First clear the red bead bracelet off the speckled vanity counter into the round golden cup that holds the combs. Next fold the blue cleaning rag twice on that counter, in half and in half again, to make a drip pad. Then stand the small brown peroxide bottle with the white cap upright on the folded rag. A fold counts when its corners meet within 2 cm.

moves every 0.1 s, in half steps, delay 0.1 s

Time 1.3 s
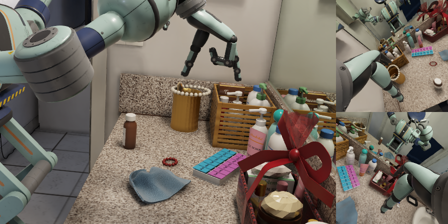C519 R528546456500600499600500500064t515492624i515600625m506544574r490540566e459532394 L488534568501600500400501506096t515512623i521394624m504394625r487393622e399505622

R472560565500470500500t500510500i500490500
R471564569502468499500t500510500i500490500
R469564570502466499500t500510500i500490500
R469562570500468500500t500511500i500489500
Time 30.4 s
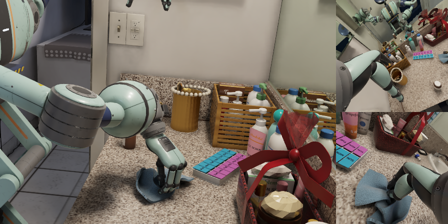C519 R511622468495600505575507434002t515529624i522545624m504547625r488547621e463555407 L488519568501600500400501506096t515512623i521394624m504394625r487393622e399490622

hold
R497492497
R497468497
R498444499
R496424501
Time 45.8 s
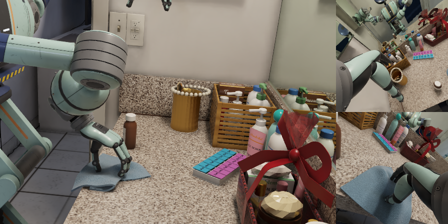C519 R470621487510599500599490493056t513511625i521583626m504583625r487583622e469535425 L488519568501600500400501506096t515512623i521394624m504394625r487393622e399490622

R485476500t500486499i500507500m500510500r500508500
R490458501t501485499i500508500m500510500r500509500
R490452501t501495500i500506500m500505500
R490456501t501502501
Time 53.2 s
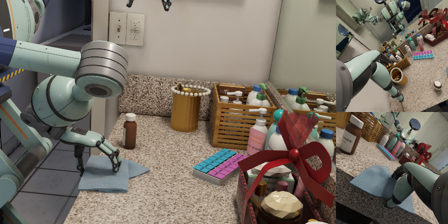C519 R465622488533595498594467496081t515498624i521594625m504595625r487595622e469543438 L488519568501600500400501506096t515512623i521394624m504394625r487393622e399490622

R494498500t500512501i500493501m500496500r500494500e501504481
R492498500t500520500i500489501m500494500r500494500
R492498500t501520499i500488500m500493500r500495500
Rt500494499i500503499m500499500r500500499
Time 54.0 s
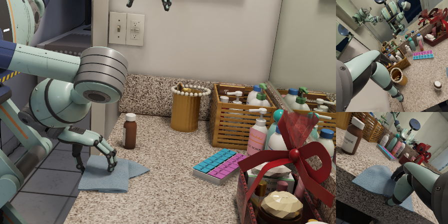C519 R463622488532595498595468496063t515507624i521585625m504585625r487585622e469544438 L488519568501600500400501506096t515512623i521394624m504394625r487393622e399490622

R494498500i500495500m500495500r500496500
R492498500t500506500i500499500m500499500r500496500
R492500500t500513500i500496500m500499500r500497500
R494500500t500503500m500498500r500498500
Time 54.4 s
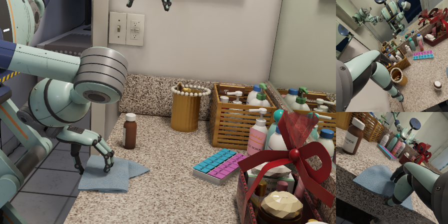C519 R462622488532595499595468496057t515509624i521581625m504581625r487579622e469545438 L488519568501600500400501506096t515512623i521394624m504394625r487393622e399490622

R494498500t500502500i500495500m500495500r500495500
R492498500t500502500i500495500m500495500r500495500
R492498500501500502500t500507500i500495500m500495500r500495500
R492498500t500510500i500495500m500495500r500495500
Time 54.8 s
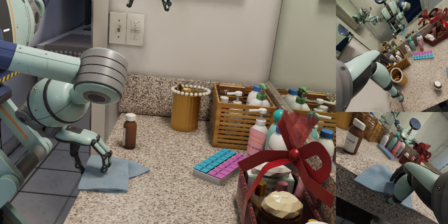C519 R461622488531595499595469495043t515516624i521574625m504575625r487574622e469545438 L488519568501600500400501506096t515512623i521394624m504394625r487393622e399490622

R494498500t500510500i500495500m500495500r500495500
R494498500t500504500i500495500m500495500r500495500
R494498500t500504500i500495500m500495500r500495500
R492500502t500504500i500495500m500495500r500495500
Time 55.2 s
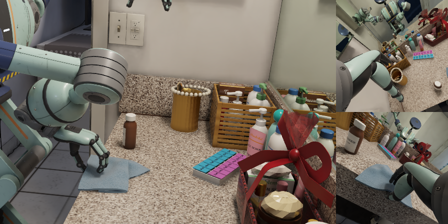C519 R460621488531595499595469495030t515524624i521568625m504570625r487568622e469545438 L488519568501600500400501506096t515512623i521394624m504394625r487393622e399490622

R492500502t500504500i500495500m500495500r500496500
R494498500t500505500i500495500m500495500r500496500
R494498500t500505500i500495500m500495500r500495500e501502481
R494498500499500502500t500505500i500494500m500495500r500495500e499504477
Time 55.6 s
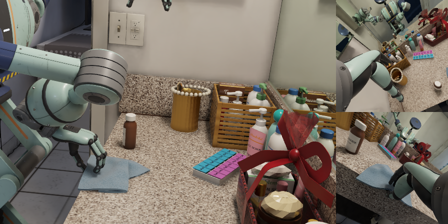C519 R459621488531595499595469496017t516530625i521561626m504562625r487562622e469546438 L488519568501600500400501506096t515512623i521394624m504394625r487393622e399490622

R494498500t499505500i500494500m500495500r500494500e499504477
R494498500t499505500i500494500m500495500r500494500e500498485
R492500500t500505500i500494500m500495500r500494500e502494491
Rt500505500i500494500m500495500r500494500
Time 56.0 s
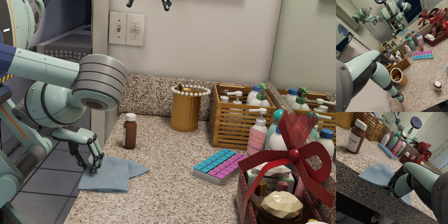C519 R459621488530595498595470496006t515535625i521555626m504557625r487555622e469548437 L488519568501600500400501506096t515512623i521394624m504394625r487393622e399490622

Rt500506500i500493499m500495500r500494500
Rt500507499i500493498m500495500r500494500
Rt500509499m500494500
Rt500505499i499496499m500494500
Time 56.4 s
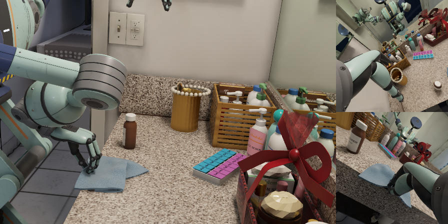C519 R458621488530595498595470496001t515536626i522552626m504552626r487548622e469548438 L488519568501600500400501506096t515512623i521394624m504394625r487393622e399490622

Rt501513496i499492497m500497498
Rt502522492i498488495m500495496
Rt503528489i498484493m501493495
hold
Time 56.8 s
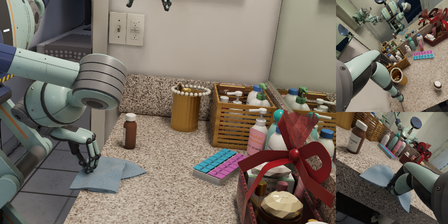C519 R458621488530595498595470496000t514537626i521551626m504552626r487547622e469548438 L488519568501600500400501506096t515512623i521394624m504394625r487393622e399490622

hold
hold
Rm500492496
R502488499502502506500
R512470498502502514500
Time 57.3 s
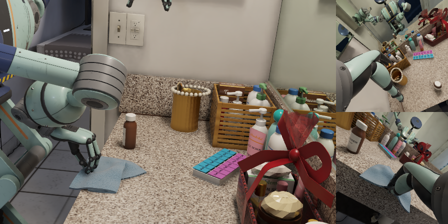C519 R458621488529596498596471496000t514538626i521551626m504552626r487547622e469547436 L488519568501600500400501506096t515512623i521394624m504394625r487393622e399490622

R521452500502500520500
R525444501501500525500
R529442500501500525500
R534438500501500525500
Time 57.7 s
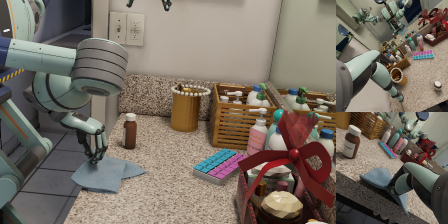C519 R463611488513599499599487494000t514538625i521551626m504552626r487547622e469533424 L488519568501600500400501506096t515512623i521394624m504394625r487393622e399490622

R539436499501500525500
R543434497503500524500
R541432498503498522500
R535430500502498520500
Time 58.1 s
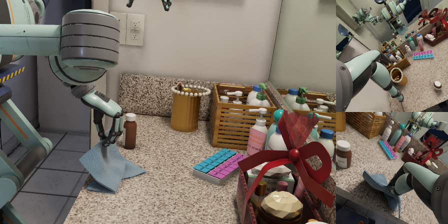C519 R472597487495600500600505495000t514538625i521551626m504552626r487547622e466520411 L488519568501600500400501506096t515512623i521394624m504394625r487393622e399490622

R525432501502500514500
R515432502500500508500
R506438500500500506500
R504444499
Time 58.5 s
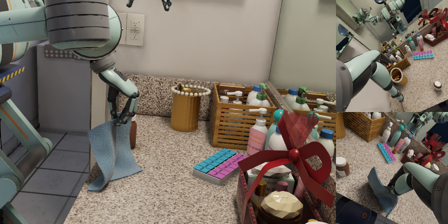C519 R477582487485599501599515495000t514538625i521551626m504551626r487547622e462512407 L488519568501600500400501506096t515512623i521394624m504394625r487393622e399490622

R500462500501500502500
R498482501
hold
hold
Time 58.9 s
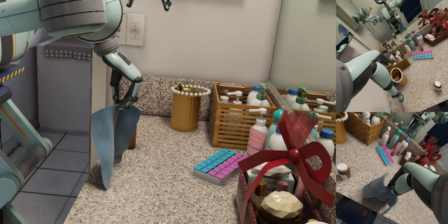C519 R478576487483599501598517495000t514538625i521551626m504551626r487547622e461509406 L488519568501600500400501506096t515512623i521394624m504394625r487393622e399490622

hold
hold
hold
hold
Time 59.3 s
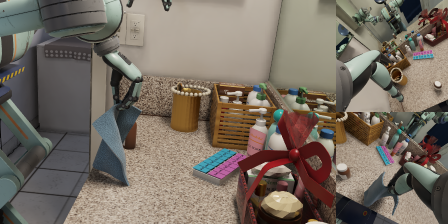C519 R478576487483599501598517495000t514538625i521551626m504551626r487547622e461509406 L488519568501600500400501506096t515512623i521394624m504394625r487393622e399490622

hold
hold
hold
hold
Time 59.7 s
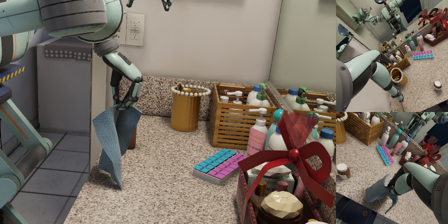C519 R478576487483599501598517495000t514538625i521551626m504551626r487547622e461509406 L488519568501600500400501506096t515512623i521394624m504394625r487393622e399490622

hold
hold
hold
hold
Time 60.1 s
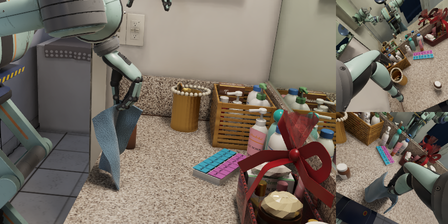C519 R478576487483599501598517495000t514538625i521551626m504551626r487547622e461509406 L488519568501600500400501506096t515512623i521394624m504394625r487393622e399490622

hold
hold
hold
hold
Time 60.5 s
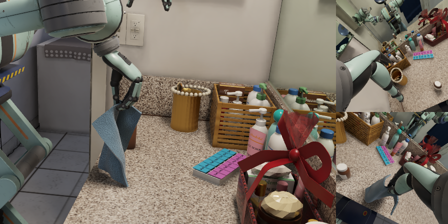C519 R478576487483599501598517495000t514538625i521551626m504551626r487547622e461509406 L488519568501600500400501506096t515512623i521394624m504394625r487393622e399490622

hold
hold
hold
hold
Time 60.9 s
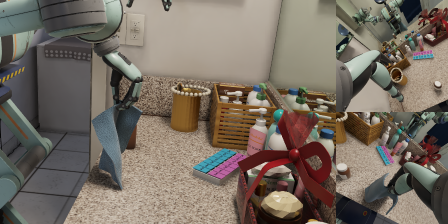C519 R478576487483599501598517495000t514538625i521551626m504551626r487547622e461509406 L488519568501600500400501506096t515512623i521394624m504394625r487393622e399490622

hold
hold
R520492496
R542484494
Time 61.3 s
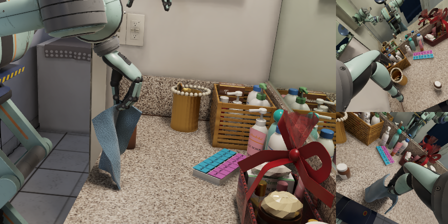C519 R480575487483599501598517495000t514538625i521551626m504551626r487547622e461509405 L488519568501600500400501506096t515512623i521394624m504394625r487393622e399490622

R555480490
R562482490
R567488492499500496500
R567494494500500494500
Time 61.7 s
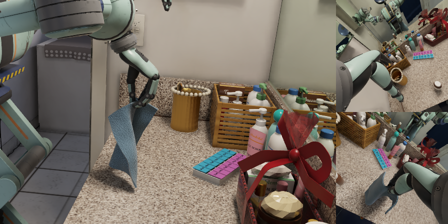C519 R492572485483599501598517495000t514538625i521551626m504551626r487547622e461510404 L488519568501600500400501506096t515512623i521394624m504394625r487393622e399490622

R566498497500500494500
R562500498500500492500
R544506499500500492500
R521512500500500492500
